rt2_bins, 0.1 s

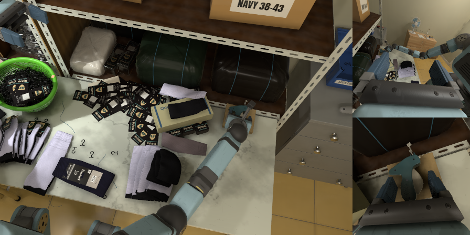R 735 -634 51, 75 -12 -65, -15 -99 0, 72. L 609 31 537, -21 -98 -7, -97 20 12, 94. Camera 110 -441 1170, 45 5 -89, 20 -98 4

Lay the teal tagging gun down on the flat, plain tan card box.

0 121 129 139 128 128 128 59 128 128 128 128 128 128 0
